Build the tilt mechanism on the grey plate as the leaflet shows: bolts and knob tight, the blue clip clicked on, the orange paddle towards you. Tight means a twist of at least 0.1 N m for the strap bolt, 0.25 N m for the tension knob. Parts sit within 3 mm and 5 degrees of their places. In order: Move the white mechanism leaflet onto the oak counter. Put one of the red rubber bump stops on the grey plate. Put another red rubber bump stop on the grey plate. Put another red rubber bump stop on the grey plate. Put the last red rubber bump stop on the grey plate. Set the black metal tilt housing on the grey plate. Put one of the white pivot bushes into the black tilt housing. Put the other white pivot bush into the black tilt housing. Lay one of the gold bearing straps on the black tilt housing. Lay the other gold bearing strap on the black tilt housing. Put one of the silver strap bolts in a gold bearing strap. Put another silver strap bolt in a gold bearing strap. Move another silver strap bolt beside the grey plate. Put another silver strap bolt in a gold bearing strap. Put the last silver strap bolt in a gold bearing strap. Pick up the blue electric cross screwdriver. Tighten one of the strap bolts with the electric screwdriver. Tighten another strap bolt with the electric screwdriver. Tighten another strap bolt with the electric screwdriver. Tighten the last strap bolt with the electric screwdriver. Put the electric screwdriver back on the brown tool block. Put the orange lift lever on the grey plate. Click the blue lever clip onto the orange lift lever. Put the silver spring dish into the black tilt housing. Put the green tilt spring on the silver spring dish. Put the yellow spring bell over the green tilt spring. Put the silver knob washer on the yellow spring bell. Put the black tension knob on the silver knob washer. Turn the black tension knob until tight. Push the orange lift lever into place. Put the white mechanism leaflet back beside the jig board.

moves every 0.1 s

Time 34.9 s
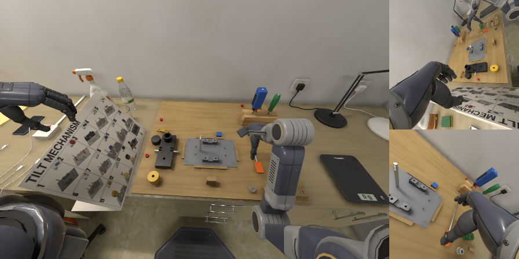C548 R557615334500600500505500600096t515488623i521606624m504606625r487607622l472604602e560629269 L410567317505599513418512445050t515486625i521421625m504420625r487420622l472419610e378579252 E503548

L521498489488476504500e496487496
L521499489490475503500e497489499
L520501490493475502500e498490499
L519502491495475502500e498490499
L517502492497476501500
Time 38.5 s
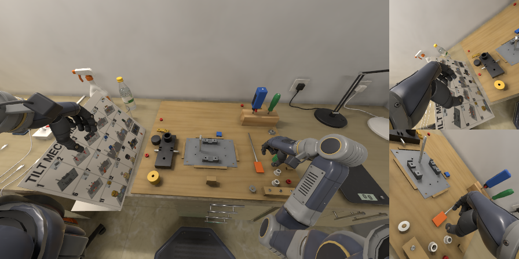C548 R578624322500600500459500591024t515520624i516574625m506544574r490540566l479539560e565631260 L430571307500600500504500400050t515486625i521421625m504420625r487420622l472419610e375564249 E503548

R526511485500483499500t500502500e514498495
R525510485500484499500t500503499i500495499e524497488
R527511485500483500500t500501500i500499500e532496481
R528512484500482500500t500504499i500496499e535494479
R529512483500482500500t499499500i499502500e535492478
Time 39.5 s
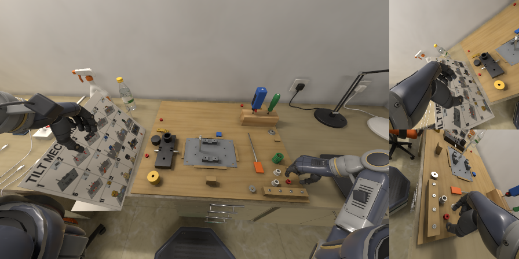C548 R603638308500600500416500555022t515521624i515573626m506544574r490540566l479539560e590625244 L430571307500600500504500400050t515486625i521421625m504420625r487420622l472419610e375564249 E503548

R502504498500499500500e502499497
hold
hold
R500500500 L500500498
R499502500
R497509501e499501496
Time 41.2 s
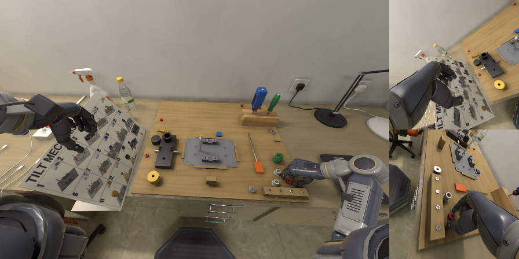C548 R601646309500600500416500554013t515527625i515566626m506544574r490540566l479539560e591626239 L430572307500600500504500400050t515486625i521421625m504420625r487420622l472419610e375564249 E503548

Ri500494500
Rt500505499i501492499
Rt500505500i501493500
Rt500505500i501493500
Rt500504499i501494498
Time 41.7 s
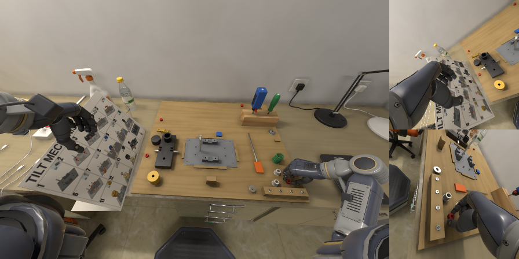C548 R601646309500600500416500554005t515532625i515560627m506544574r490540566l479539560e591626239 L430572307500600500504500400050t515486625i521421625m504420625r487420622l472419610e375564249 E503548

Rt501510496i502489495m500500497r500500497l500500498
Rt501515494i503485493
Ri502486495m500500497r500500497l501500497
R500499499i502486495m500500497r500500497
R499497499m500500497r500500497l501501497
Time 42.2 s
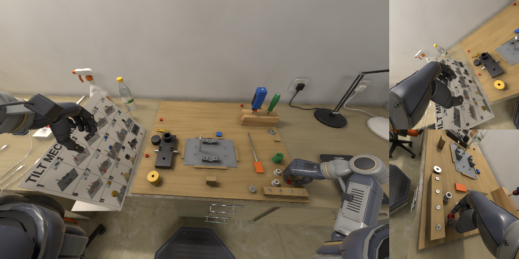C548 R601646309500600500416500554004t515533624i516559625m506544571r490540562l479539557e591626239 L430572307500600500504500400050t515486625i521421625m504420625r487420622l472419610e375564249 E503548

R498493500t502514496m500500497r500500497
R495487502
R486480507m500500497r500501497l500500498e513492500
R476478512e518489498
R466484516e512493503
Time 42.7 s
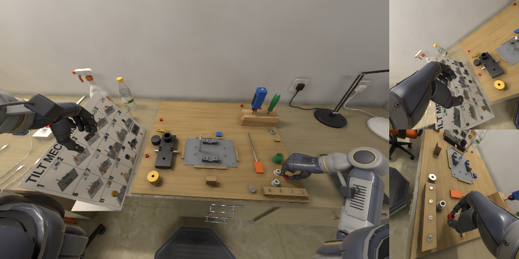C548 R595638312501600500416501554004t515533624i516559625m507544566r490541558l479540553e595623239 L430572307500600500504500400050t515486625i521421625m504420625r487420622l472419610e375565249 E503548

R459491520m500500497r500501498l500501498e502499511
R456496522e497502515
R455497522
R455497522m500501499r499501499l500501499
R455497522
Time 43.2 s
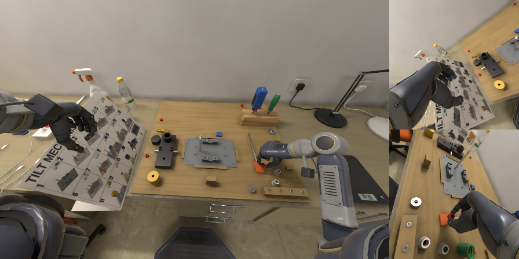C548 R572635324500600499416501554004t515533624i516559625m507544563r490542556l478541551e595622248 L430571307500600500504500400050t515486625i521421625m504420625r487420622l472419610e375564249 E503548

R456498522
R456498522
R456498521501500501500
R458501520
R463509518
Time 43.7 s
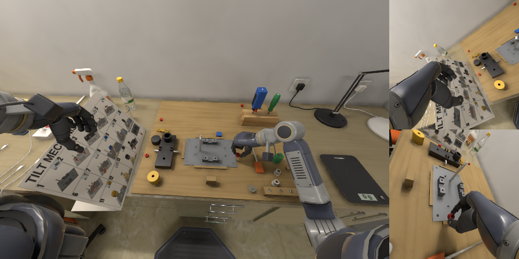C548 R548635336500600499416500554005t515533624i516559625m507545563r490542556l478542551e593621262 L430571307500600500504500400050t515486625i521421625m504420625r487420622l472419610e375564249 E503548

R471516514
R483518508
R493514503
R499507500
hold
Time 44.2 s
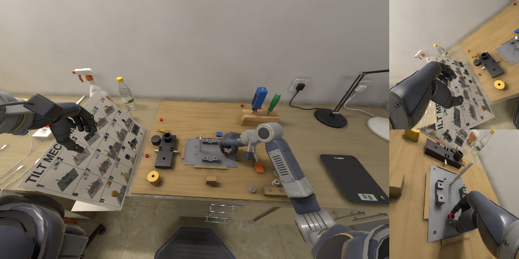C548 R539642340500600500416500554005t515533624i516559625m507545563r490542556l478542551e589622264 L430571307500600500504500400050t515486625i521421625m504420625r487420622l472419610e375564249 E503548

R501500499
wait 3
R501499499
hold
R501499499
hold
hold
R500502499
R500505499
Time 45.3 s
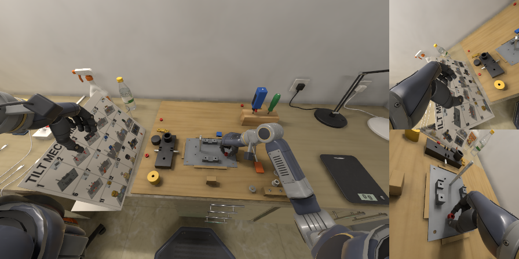C548 R539642340500600500416500554005t515533624i516559625m507545563r490542556l478542551e589622264 L430571307500600500504500400050t515486625i521421625m504420625r487420622l472419610e375564249 E503548

R500506499
R500506500
hold
hold
hold
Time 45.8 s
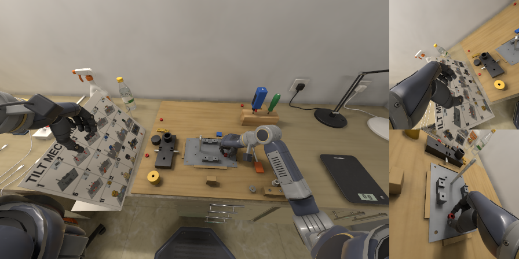C548 R539645341500600500416500554005t516533624i516559625m507545563r490542556l478542551e588623263 L430572307500600500504500400050t515486625i521421625m504420625r487420622l472419610e375564249 E503548

hold
R501499498
hold
Rt501507498i501493498
Rt500499500i500499500
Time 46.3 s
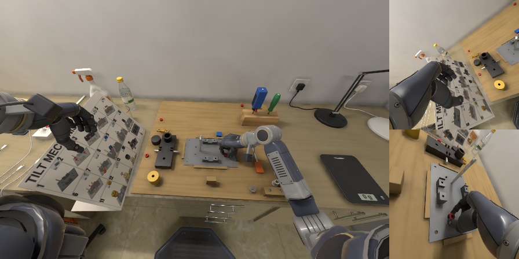C548 R539645340500600500416500554005t516533624i516559625m507545563r490542556l478542551e588623263 L430571307500600500504500400050t515486625i521421625m504420625r487420622l472419610e375564249 E503548

Rt500498500i500501500
Rt500497500i500502500
Rt501496500i500503499
Rt500494500i499508499m500500502r500499502l500499501
Rm500498506r500498506l501498505
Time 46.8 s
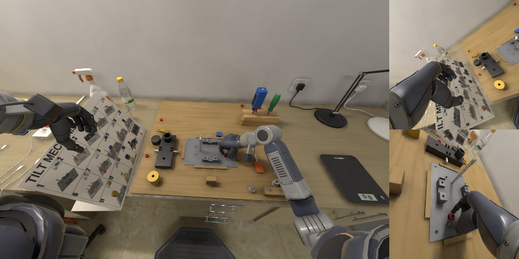C548 R539645340500600500416500554012t516528624i515564625m507545563r490542556l478542551e588623263 L430571307500600500504500400050t515486625i521421625m504420625r487420622l472419610e375564249 E503548

Ri500505500m500499504r500500505l500499503
Rm500498505r500500503l501499505
Rm500498504r500500502l501499504
Rm500500506r500500502
R500499499r500500502l500499502
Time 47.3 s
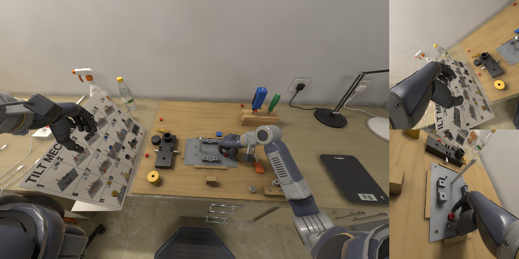C548 R539645340500600500416500554016t515525624i515569625m507542572r490541563l479539558e588623263 L430571307500600500504500400050t515486625i521421625m504420625r487420622l472419610e375564249 E503548

R499495499m500501502r500500502l500500502
R498490499500499500500m499501501r500500502
R492483498500498500500r500500502
R482475495500496500500
R471475489500495500500r500499501
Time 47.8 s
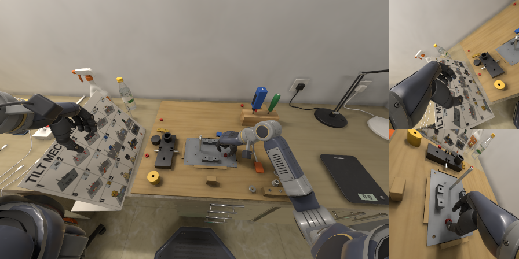C548 R535638340500600500414500551017t515525624i516569625m506544574r490541565l479539560e589621267 L430571307500600500504500400050t515486625i521421625m504420625r487420622l472419610e375564249 E503548

R461481482500494500500
R456487477500493500500
R454490475500493500500
R453491474500493500500e489496516
R453491475500493500500e488494519
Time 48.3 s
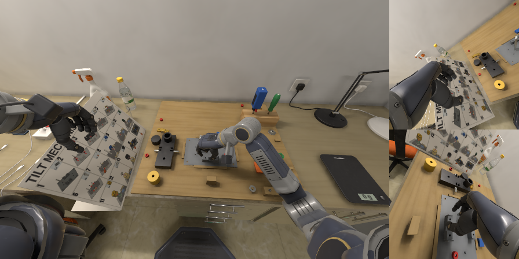C548 R511630328501600500408501540017t515525624i516569625m506544574r490540566l479539560e584619276 L430572307500600500504500400050t515486625i521421625m504420625r487420622l472419610e375564249 E503548

R454491480500493501500e484492524
R454491490500493501500
R453491502500493501500
R453491514500493501500
R453492520501493501500
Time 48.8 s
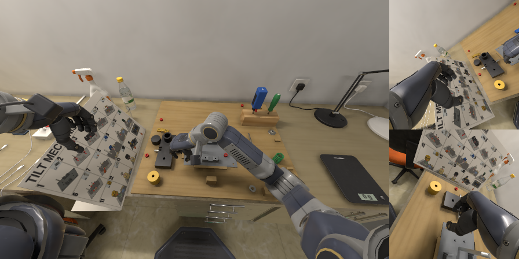C548 R485626326500600499404501528017t515525624i516569625m506544574r490540566l479539560e572611293 L430571307500600500504500400050t515486625i521421625m504420625r487420622l472419610e375564249 E503548

R453492522501493501500
R453491523500493501500
R453492523500493500500
R456499520501493501500e462475516
R460510514501493501500
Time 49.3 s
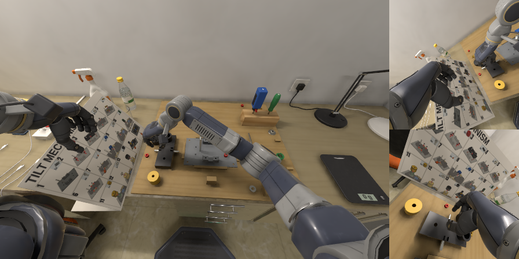C548 R459623337501600499401501514017t515525624i516569625m506544574r490540566l479539560e551597305 L430571307500600500504500400050t515486625i521421625m504420625r487420622l472419610e375564249 E503548

R466523509501493501500
R472534504501494501500
R481534501501496501500
R491526500501498501500
R498515500501499501500
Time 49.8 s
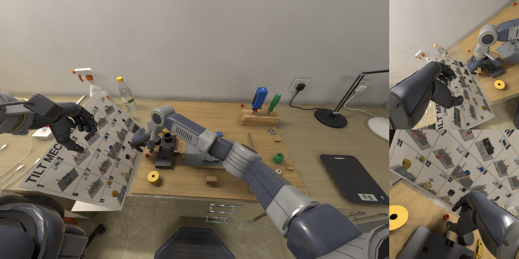C548 R445637340500600500400500505017t515525624i516569625m506544574r490540566l479539560e538596304 L430571307500600500504500400050t515486625i521421625m504420625r487420622l472419610e375564249 E503548

hold
hold
hold
hold
R498507500t500497500i500503500
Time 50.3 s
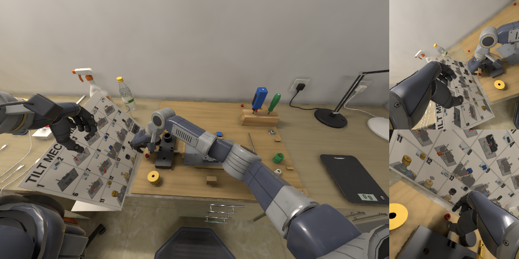C548 R445639340500600500400500504017t515524624i516569625m506544574r490540566l479539560e538597303 L430571307500600500504500400050t515486625i521421625m504420625r487420622l472419610e375564249 E503548

R496515501
R497516500
R500513499i499501500
R501507499
hold
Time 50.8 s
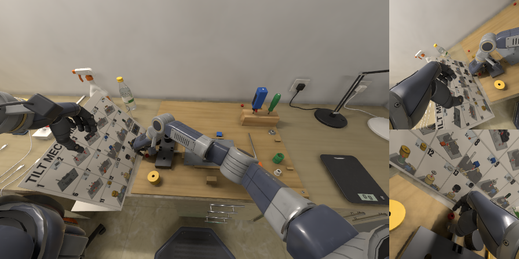C548 R444646340500600500400500504022t515522624i515572625m506544574r490540566l479539560e536599302 L430571307500600500504500400050t515486625i521421625m504420625r487420622l472419610e375564249 E503548

hold
hold
Rt500505500i500496500
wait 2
Rt500504500i500496500
Rt500504500i500496500
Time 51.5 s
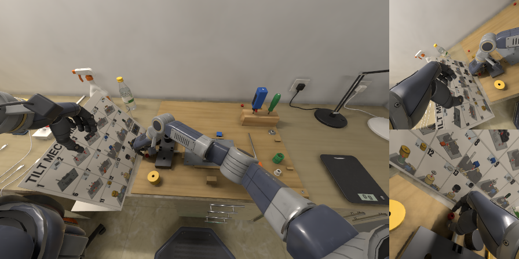C548 R444646340500600500400500504014t515527624i515568625m506544574r490540566l479539560e536599302 L430571307500600500504500400050t515486625i521421625m504420625r487420622l472419610e375564249 E503548

Ri500496500
Rt500504500i500496500
Ri500496500
Rt500504500i500496500
Rt499504500i500496500
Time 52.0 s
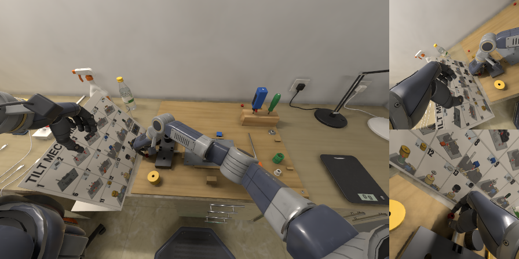C548 R444646340500600500400500504007t515532624i516563625m506544574r490540566l479539560e536599302 L430571307500600500504500400050t515486625i521421625m504420625r487420622l472419610e375564249 E503548

Rt500501499i500498499
Rt501506498i501493498m500500499r500500499l500500498
R502496499t502512496i502488496m500500497r500500497
R504490499500501500500t501514496i502487496l501500497
R511481500500504500500m500500497r500500497
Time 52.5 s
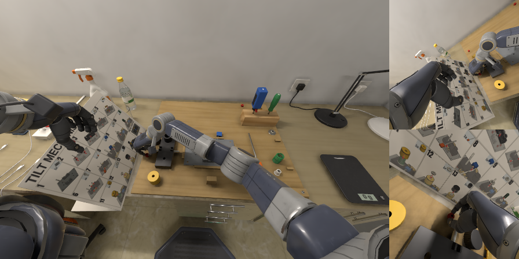C548 R444644340500600500400500505004t516534624i516561625m506544572r490540564l479539558e537598302 L430571307500600500504500400050t515486625i521421625m504420625r487420622l472419610e375564249 E503548

R521472501500507500500m500500497r500500497l501501497e522497507
R533467503500510500500m500500497
R541467504500511500500m500500497r500500497l500500498
R546469504500512499500m500500497r500501497l500500498
R547470504500513499500
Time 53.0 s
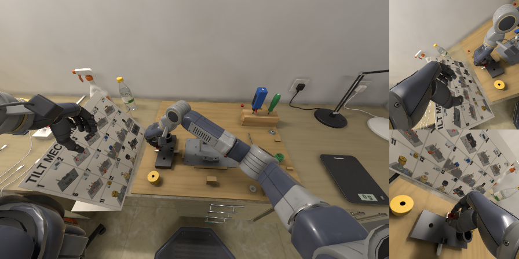C548 R462628342500600501403500523004t516534624i516561625m506544568r490540559l479540554e553600304 L430572307500600500504500400050t515486625i521421625m504420625r487420622l472419610e375564249 E503548

R547470504499513500500i502487496m500500497r500501498l500501498
R547470504499512500500e531497499
R548471505499512499500m500500497r500501498l500501498
R548471505500512499500
R547470505500512500500
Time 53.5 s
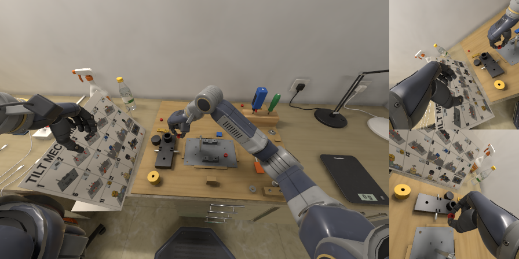C548 R487612345500600500411500546004t515534624i516561625m506544564r490541557l478541551e570599302 L430572307500600500504500400050t515486625i521421625m504420625r487420622l472419610e375565249 E503548

R547469504500512500500m500501499r499502499
R547474504499513499500
R545483504499513499500
R542500504500512500500e522505487
R537521504500512500500e521517478
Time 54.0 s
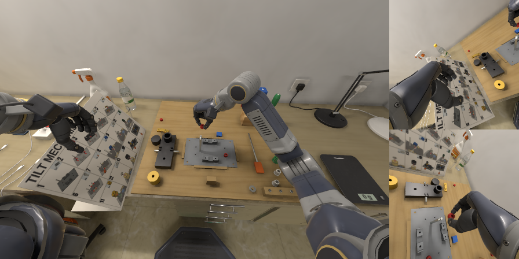C548 R511602348500600500424500565004t515534624i516561625m506545563r490543556l478541551e582599298 L430572307500600500504500400050t515486625i521421625m504420625r487420622l472419610e375565249 E503548

R534536503500512500500
R533542503500512499500
R532544503500512499500
R532545503500513500500
R531544502500512500500
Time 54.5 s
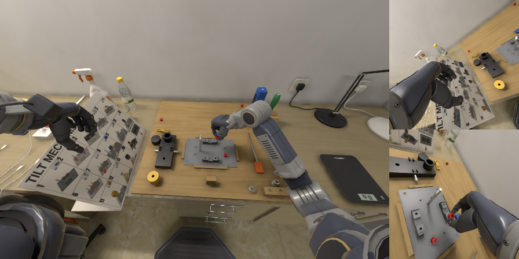C548 R529625350500600500442500581004t515534624i516561625m506545563r489543556l478541551e588614280 L430571307500600500504500400050t515486625i521421625m504420625r487420622l472419610e375564249 E503548

R529543502500511500500e499521466
R523536501500509499500
R515526501500506499500
R508514500501503500500
R503505499
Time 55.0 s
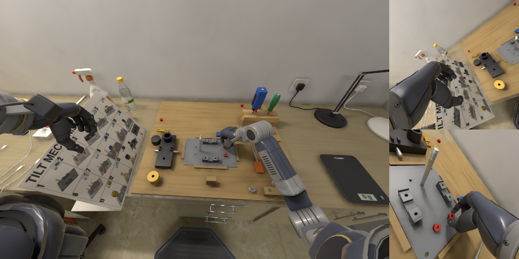C548 R539642351500600500454500589004t515534624i516561625m506545563r489543556l478541551e586623267 L430572307500600500504500400050t515486625i521421625m504420625r487420622l472419610e375565249 E503548

R501500499
hold
hold
R500503499
R500505499
R500506498
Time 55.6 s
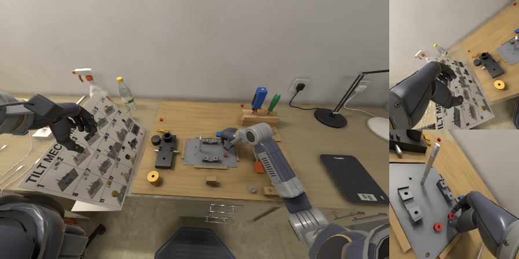C548 R540644351500600500454500589004t515534624i516561625m506545563r489543556l478541551e586623266 L430572307500600500504500400050t515486625i521421625m504420625r487420622l472419610e375565249 E503548

R500506499
hold
hold
R501500499t502513496i501488496
hold
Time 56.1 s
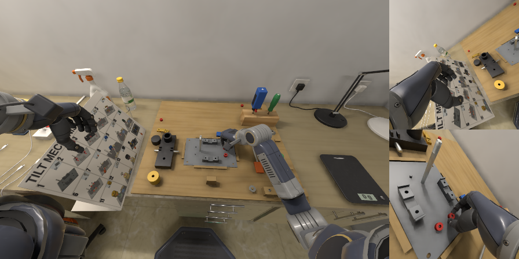C548 R540645351500600500454500589004t516534624i516560625m506545563r489543556l478541551e585624265 L430572307500600500504500400050t515486625i521421625m504420625r487420622l472419610e375565249 E503548

hold
Lt500503500i499496501m500505499r500501500
Lt500511501i498487502m500518489r500513496l501506499
Lt500520500i496481500m501531471r501531479l504525492
Lt500522498i495482498m502529458r503538456l506540472
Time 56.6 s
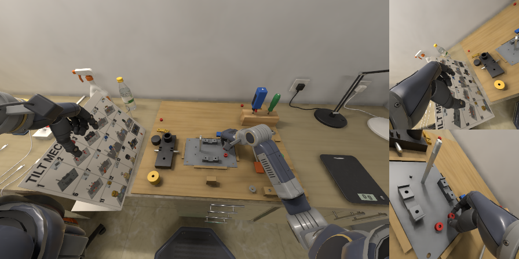C548 R540645351500600500454500589004t516534624i516560625m506545563r489543556l478541551e585624265 L430572307500600500504500400060t515501625i518405626m505447604r488445608l475437605e375565249 E503548

Lt500516498i496486497m502515465r503524452l504533458
Lm501505480r502508472l502514462
Lm500501491l501501479
Lr500500498l500500492
Rt501510497i502491497 Lt500496501i500504501r500499496l501500497
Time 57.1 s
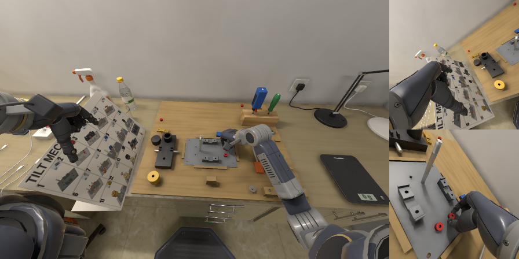C548 R540645351500600500454500589004t516534624i516560625m506545563r489543556l478541551e585624265 L430572307500600500504500400072t515512623i515394624m506456574r490460569l478461561e375565249 E503548

Rt500503499i500497499 Lt500488502i500512502
Rt500499500i500501500 Lt500484501i500513501
Rt500498500i499502500 Lt500487500i500514500
Rt500497500i500503500 Lt500491500i500512500
Rt500496500i500504500 Lt500488500i500513500
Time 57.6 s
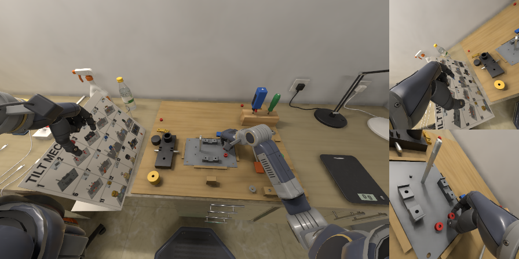C548 R540645351500600500454500589009t516531624i515563625m506545563r489543556l478541551e585624265 L430572307500600500504500400043t515494625i515415625m506456574r491460567l479461560e375565249 E503548

Rt500494500i500506500m500498504r500498504l500500503 Lt500486500i500513500
Ri500507500m500499504r500499503l500499503 Li500511500
Rt499496500m500499507r500498507l501498506 Lt500492500i500505500
Ri500502500m500500506r500500504 Lt500498500i500503500
Ri500499500m500500506r500500504l500500503 Lt500498500
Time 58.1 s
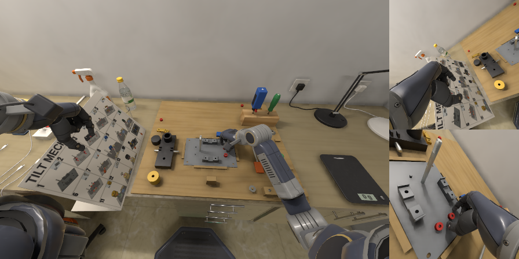C548 R540645351500600500454500589017t515525624i515571625m506544571r490541563l478539557e585624265 L430572307500600500504500400023t515480625i515427625m506457574r491460567l479461560e375565249 E503548

Rt500502500i499500500m500500505r500499504l500500503 Lt500496499i500506499r500500499l500500499
Rt500507499i500495499m500500502r500499502l501500501 Lt500499500i499500500
Rt501512498i501490498m500500497r500500498l501500498 Li500499500
Rt501512497i502488497m500500497 L501500500
R500499499t500494501i500503501m500500502r500500502l500500501 L502504507500498499500l500500501e500495499
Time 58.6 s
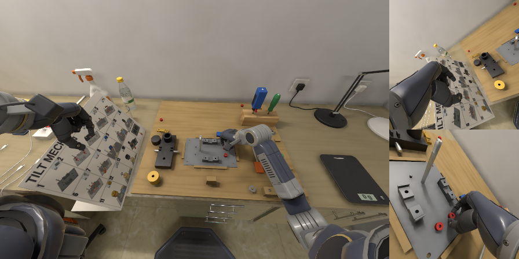C548 R540645351500600500454500589004t516534623i516562623m506543571r490541563l479540557e585624265 L430572308500600500504500400022t515479625i515428625m506457574r491460566l479461559e375565249 E503548

R500498499t499490502i499507502m500500502r500500502l500500502 L504509516501495499500e499490499
R500495499t499489502i498507502m500500502r500500502 L507516527501491498500e500489511
R501491499t500496501i499502501m500500501r500500501l500500501e503501503 L509523536501489497500e502494524
R501483500e506494511 L510525542501488497500e504497532
R500477500t500501500i500499500e505495508 L510525543502488497500e506499536
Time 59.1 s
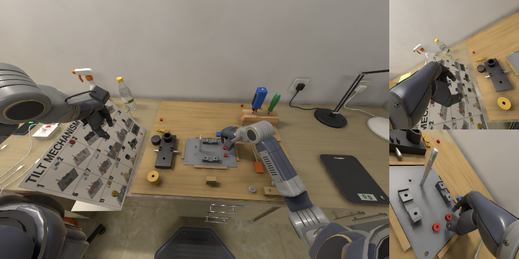C548 R540640351500600500454500589018t515524625i515570626m506543574r490540566l478540559e586622267 L434583326505600501522499403022t515479625i515427625m506457574r491460566l479460560e376560257 E503548

R500477499e506491513 L511525542502488497500e508502537
R500482498e507491511 L511525541502488497500e511505537
R501490499 L510525542502487497500e514506538
L511526543502487497500e515509537
L511526542503488497500e519517536
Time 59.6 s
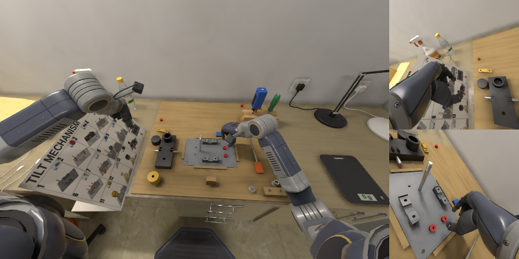C548 R539634351500600500454500589017t515524625i515569626m506543574r490540566l478540559e588619271 L439597349510599504544499410022t515479625i515427625m506457574r491460566l479460560e382563277 E503548

L510525542503488497500
L510525542503487497500
L510526542503487498500
L511526542503487498500e525511530
L511526542503487497500e528511529
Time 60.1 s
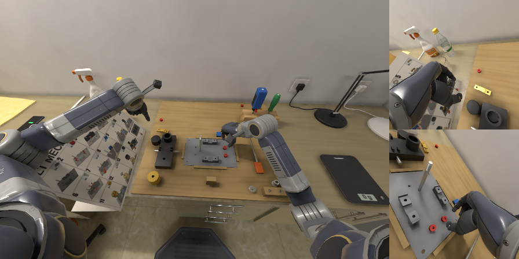C548 R539634351500600500454500589017t515524625i515569626m506543574r490540566l478540559e588619270 L445611373513599511564500423022t515479625i515427625m506457574r491460566l479460560e394571294 E503548

L510526542503488497500e530512527
L510527541503488497500e533513526
L509530537503487498500e533513523
L510537533503487498500e534515520
L511543529502489497500e534519516
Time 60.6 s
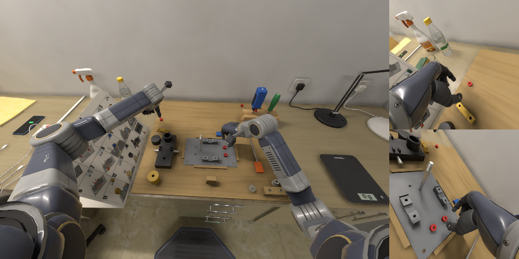C548 R539634351500600500454500589017t515524625i515569626m506543574r490540566l478540559e588620271 L449628394514597518579500439022t515479625i515427625m506457574r491460566l479460560e410577307 E503548

L507536525503490498500e530515512
L504527513503493499500e522511508
L502517505
L501508501
L500502500500499500500
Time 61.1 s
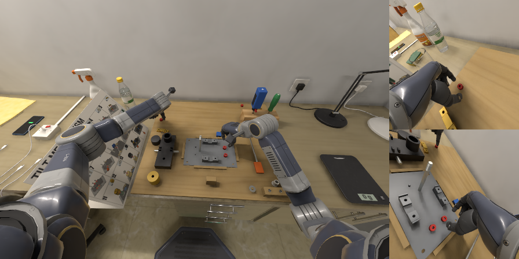C548 R539633351500600500454500589017t515524625i515569626m506543574r490540566l478540559e588620271 L451639400514597522584500446022t515479625i515427625m506457574r491460566l479460560e420583310 E503548

hold
R500500499
hold
hold
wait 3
L498507503
